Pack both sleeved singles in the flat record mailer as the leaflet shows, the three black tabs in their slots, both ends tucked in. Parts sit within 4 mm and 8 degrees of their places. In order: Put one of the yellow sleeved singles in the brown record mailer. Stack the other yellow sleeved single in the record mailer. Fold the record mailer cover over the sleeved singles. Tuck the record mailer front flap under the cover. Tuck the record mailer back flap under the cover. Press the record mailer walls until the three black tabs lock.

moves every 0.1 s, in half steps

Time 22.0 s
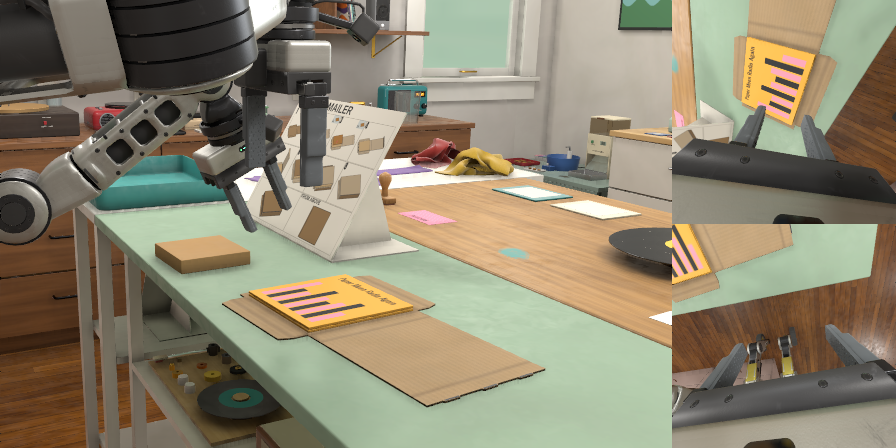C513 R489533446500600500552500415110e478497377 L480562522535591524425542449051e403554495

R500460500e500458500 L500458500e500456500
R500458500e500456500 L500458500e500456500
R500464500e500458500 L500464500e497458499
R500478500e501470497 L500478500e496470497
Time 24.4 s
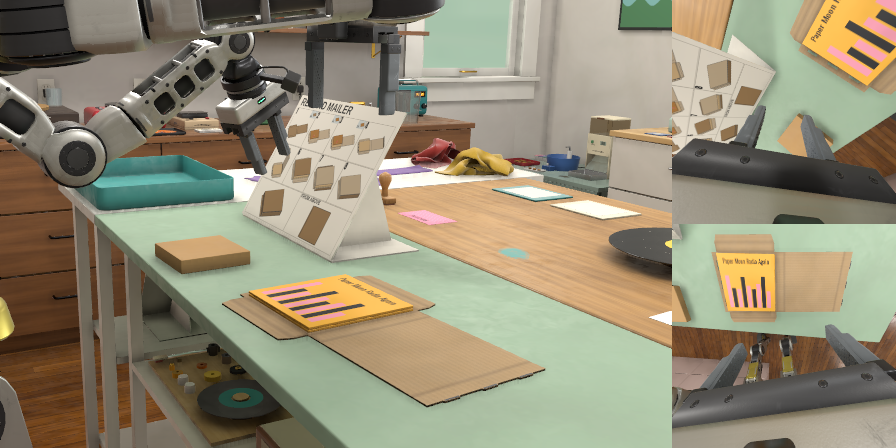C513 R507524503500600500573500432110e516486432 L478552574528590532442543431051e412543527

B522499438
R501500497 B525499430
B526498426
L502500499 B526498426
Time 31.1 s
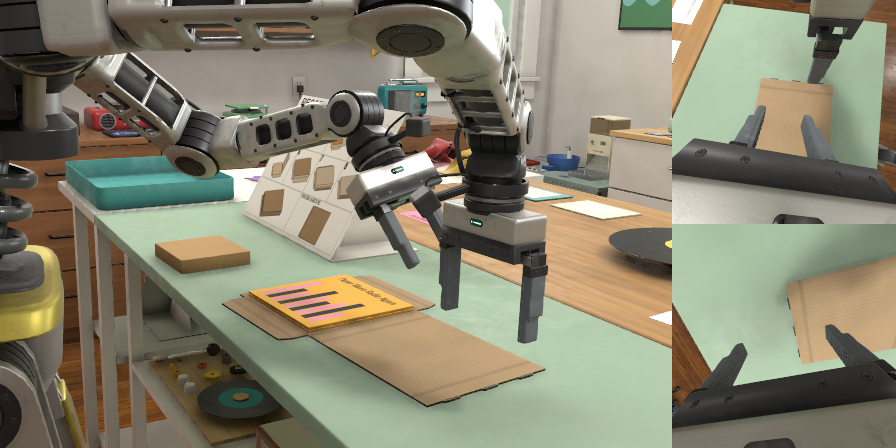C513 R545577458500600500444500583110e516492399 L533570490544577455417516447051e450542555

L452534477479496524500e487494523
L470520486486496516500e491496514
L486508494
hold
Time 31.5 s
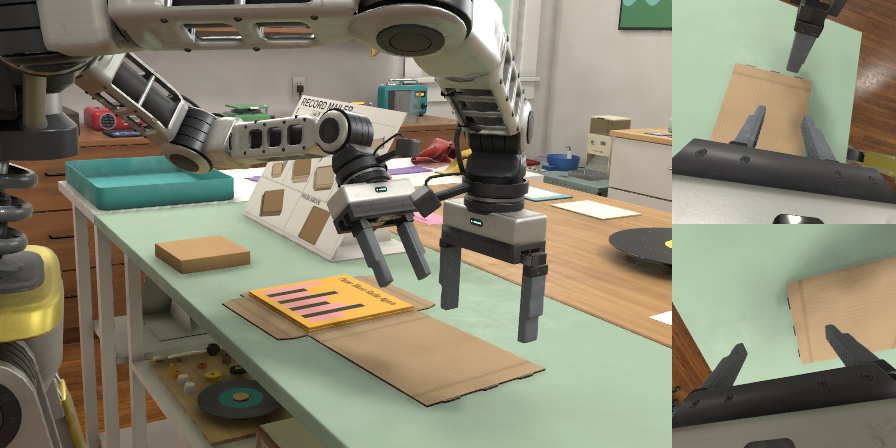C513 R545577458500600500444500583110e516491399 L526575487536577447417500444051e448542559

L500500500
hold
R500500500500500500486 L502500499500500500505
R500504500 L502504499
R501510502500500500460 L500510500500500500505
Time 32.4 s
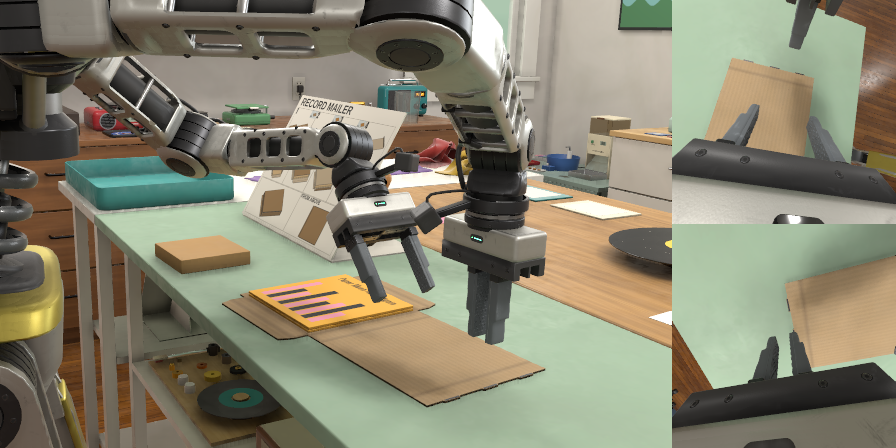C513 R545583458500600500444500583017e516495401 L526580487536577447417500444067e447544557

R499542498 L499546503
R499550498 L499552503
R499544498 L501546502
R500532500 L501532502
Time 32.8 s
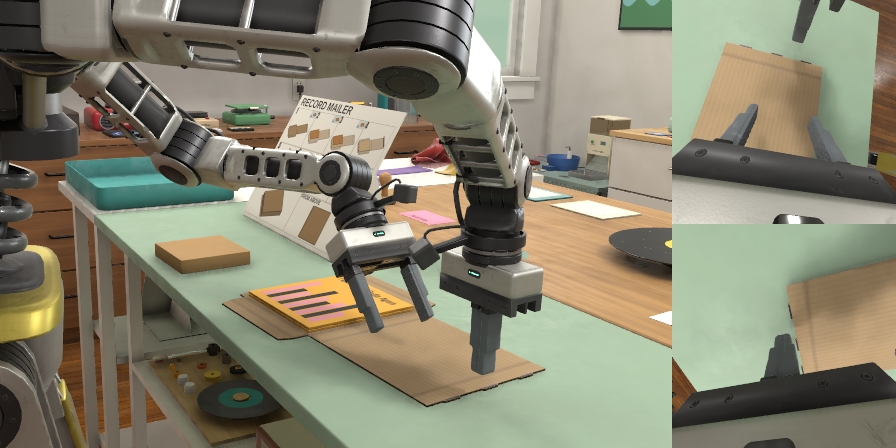C513 R545592458499600500444500583000e517500403 L526590487536577447417500444070e445547555

R500518500 L500516500
hold
hold
hold
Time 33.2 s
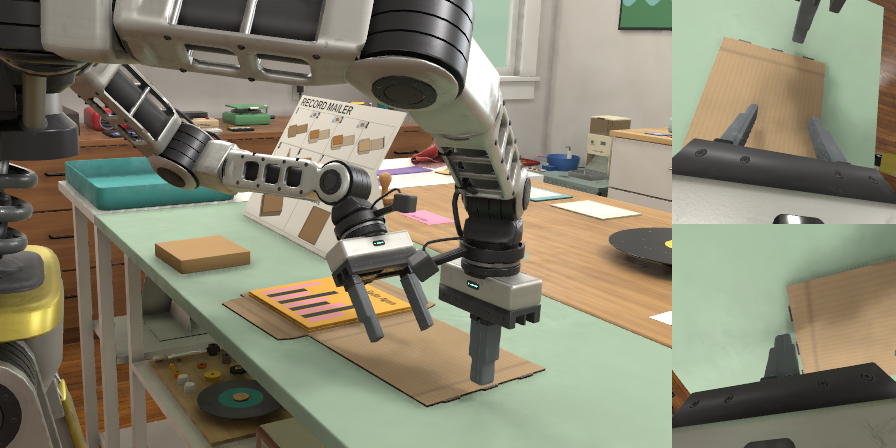C513 R545595458499600500444500583000e517501404 L526592487536577447417500444070e445547555

R499512503 L500516500
R500524504 L500532500
R498530505 L500536500
R498526505 L502530499
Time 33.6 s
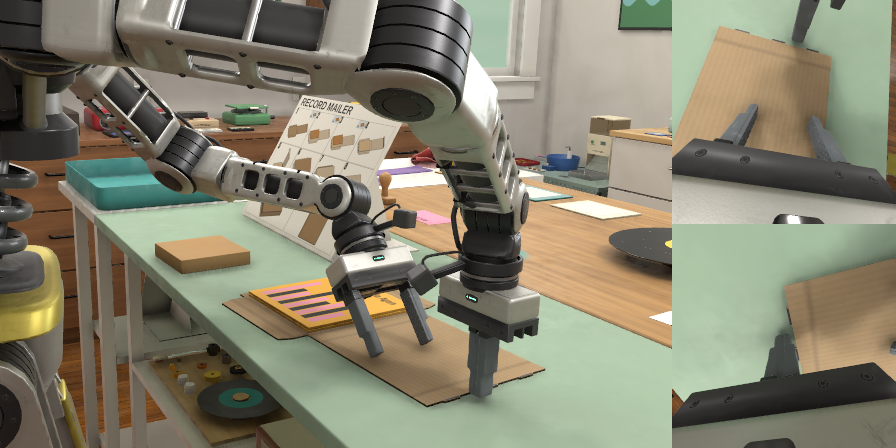C513 R545599458499600500444500583000e517504405 L526598487536577447417500444070e444549553

R493518508 L502526499
R494506510 L500528500
R492504515 L500530500
R491502518 L500530500504500503500
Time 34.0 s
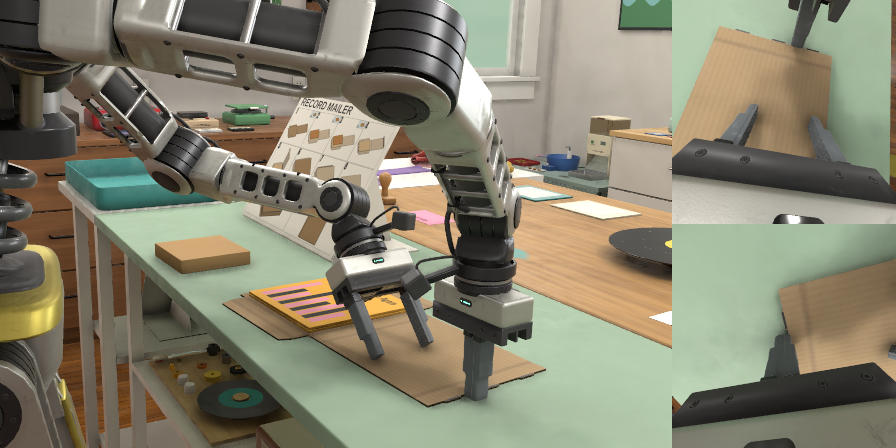C513 R544600459501600499444501583000e517505407 L526598487537576446417500444070e444549553

R490498519
R488494520
R485486523
R484482526
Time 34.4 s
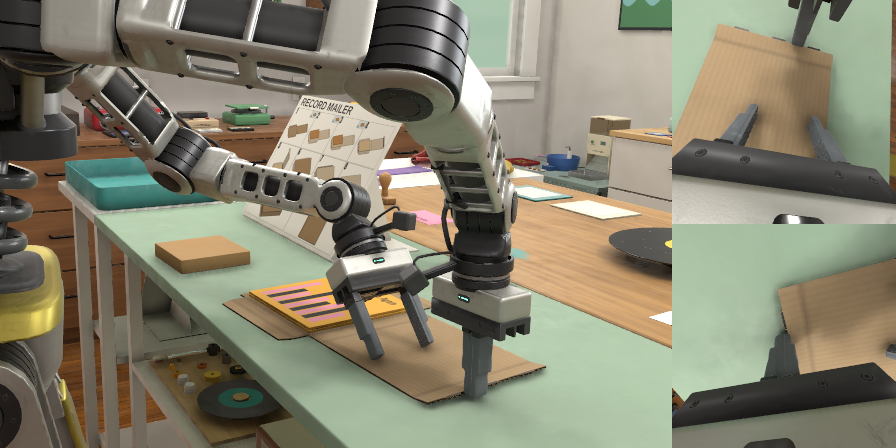C513 R544599459501600498445503583000e517504407 L526598487536576446417500444070e444549553

R481478528e503482505
R480478531
R478482536
R478488536507498505514
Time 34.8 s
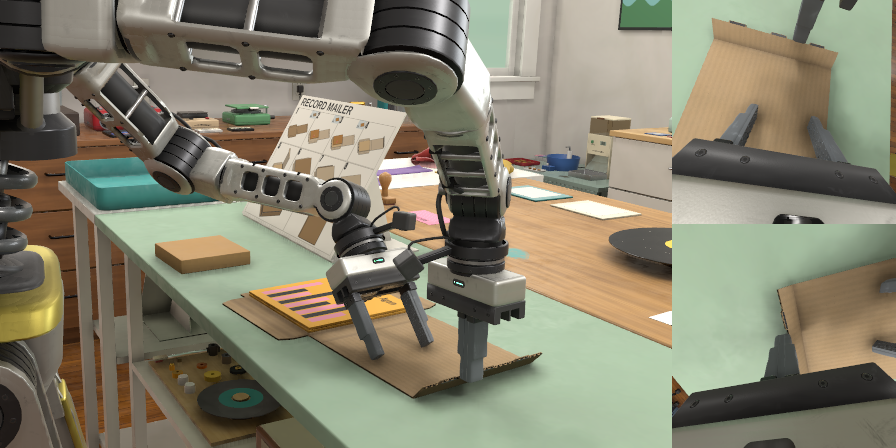C513 R543595462502600497445503583000e517501408 L526598487536576446417500444070e444549553

R488486520514498511510
R497486506523498515521
R503490494525500518500
R497494506529500521500
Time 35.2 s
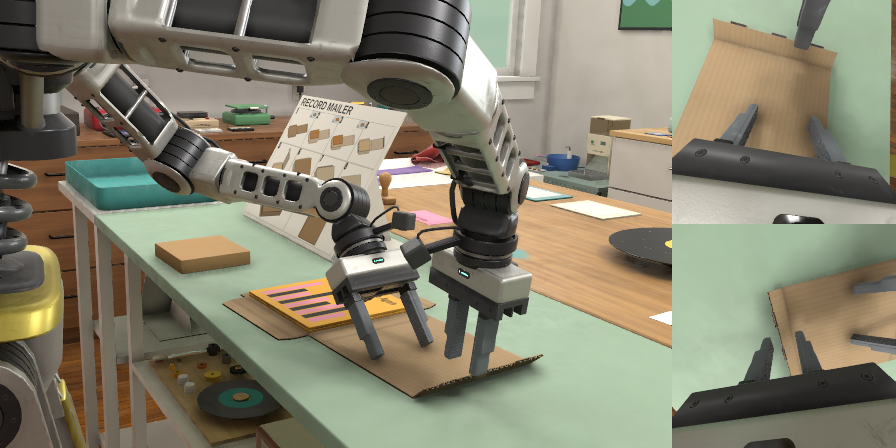C513 R541592463491599513444485582032e516502402 L526598487537576446417500444070e444549553

R497508508530500523500
R504516503528500519500
R504524498521502514500
R502528504514502509496
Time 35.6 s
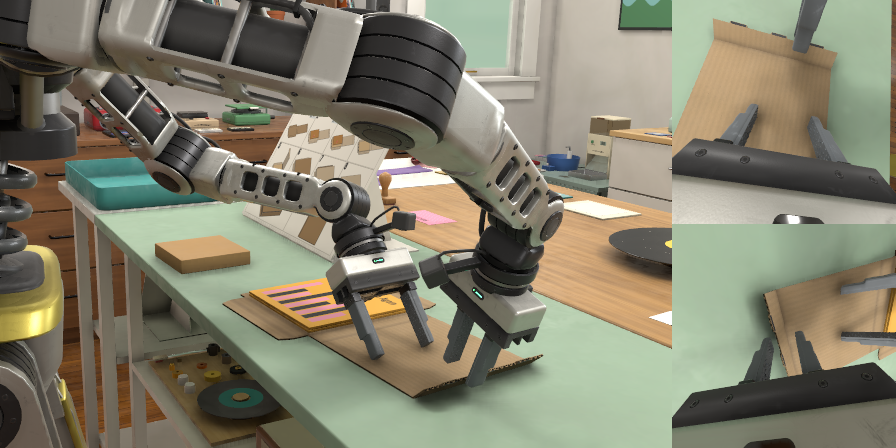C513 R541595464480593530448464578032e514509397 L526598487537576446417500444070e444549553

R498522510507500505500
R498514513504500503487
R498504510503500501500
R497502508503500501485
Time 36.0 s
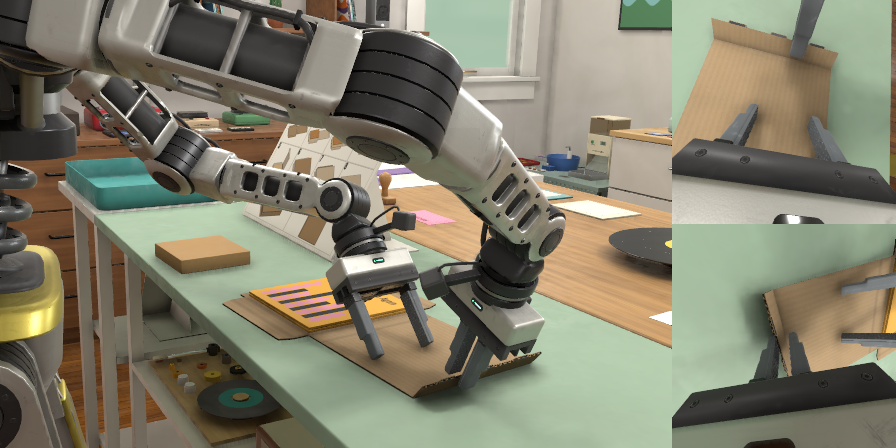C513 R540597465479592532449461577004e514512398 L526598487537576446417500444070e444549553

hold
hold
hold
L497504506
R499504503498500501500 L491480518503500501500
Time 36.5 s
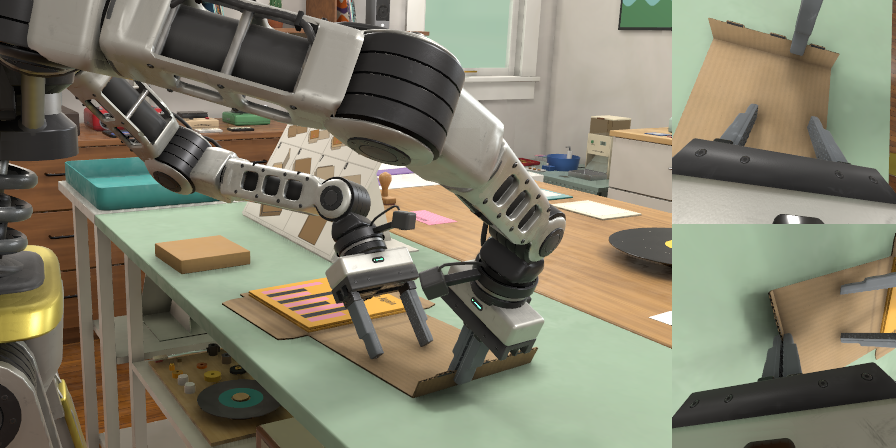C513 R540597466478592533449460576002e514512398 L525598488536577446417500444070e444549553

R499504503491500496500 L482464548499500498500
R496504500483500489500 L471462578496500497500
R495504503473500483500 L464476600494500497500
R496502502464500478500 L462488605494500497500
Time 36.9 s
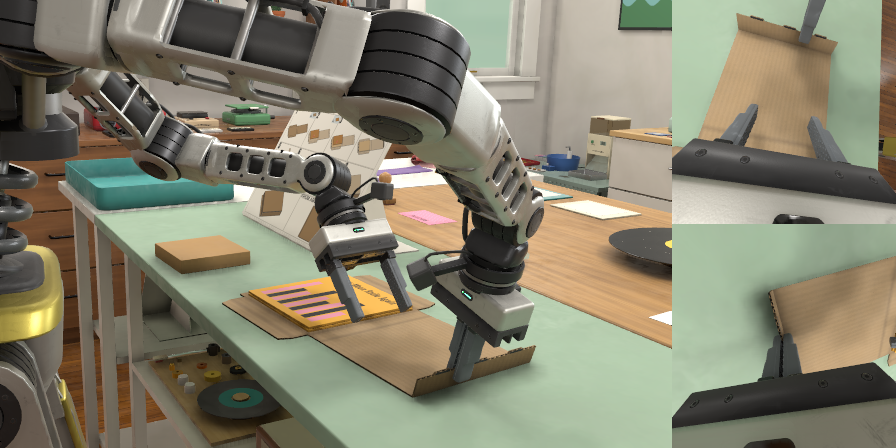C513 R540597466487597520446476581002e515508401 L519591505538574444417500444070e435546565

R496504502460500476500 L464498595495502496500
R496504502459500474500 L467508580496502497500
R496504502459500474500 L477516555497500499500
R496506502460500476500 L485520532
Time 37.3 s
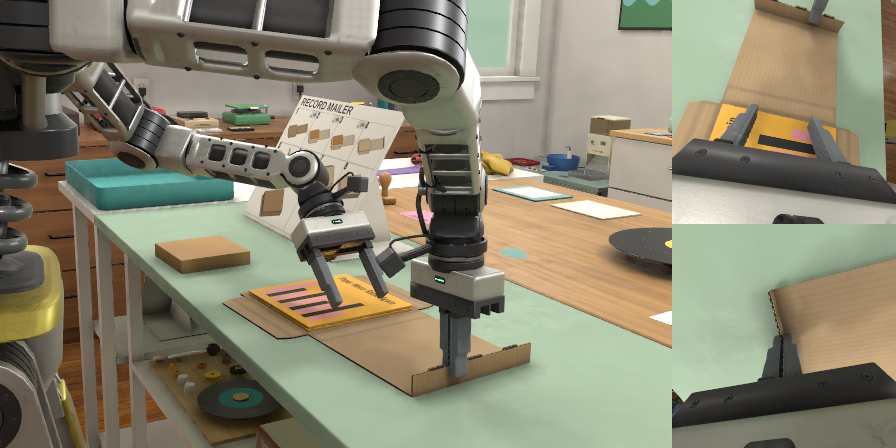C513 R539597467506599492445510583002e518501413 L513593520539572442417500444070e424543573

R496506502460500476500e498504573 L493514513
R498506501460500476500 Le500494504
R498506501460500476500e488526572
R498506501460500476500
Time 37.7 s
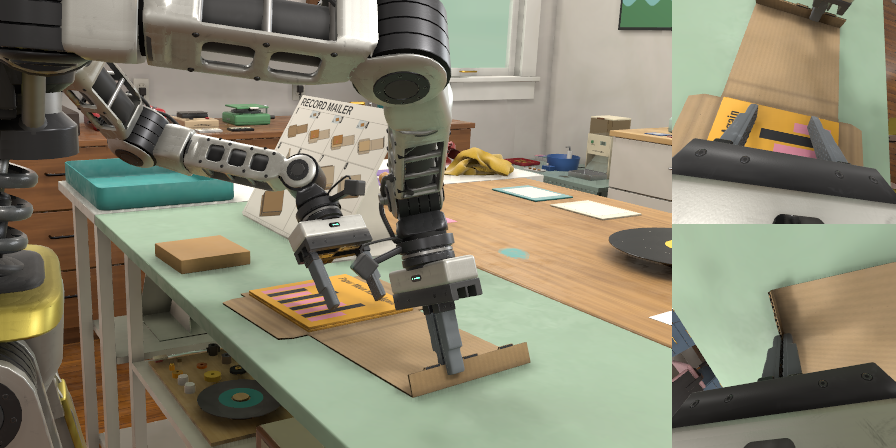C513 R539597468524591465450542575002e516503429 L512594521539572443417500444070e423542574

R496506502468500481500e482530561 L500502500
R498504501477500487500e486530539
R498504501487500493500
hold
